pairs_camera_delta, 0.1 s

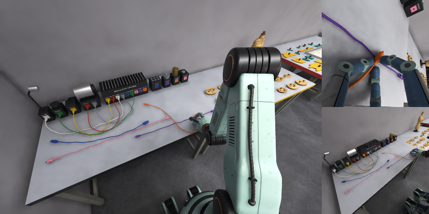R 244 77 821, -3 -25 97, 85 -51 -10, 14, tips 0 -12 147, 16 9 147, -12 7 147. Base. Camera 681, 0 -67 -75

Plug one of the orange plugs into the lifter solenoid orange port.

position x=+0 y=+0 z=+1 rotation rx=-0.1 ry=+0.0 rz=+0.0 grip=-13 thumb thumb_x=+0 thumb_y=+6 thumb_z=+1 index index_x=-8 index_y=-5 index_z=+0 middle middle_x=+6 middle_y=-5 middle_z=-1
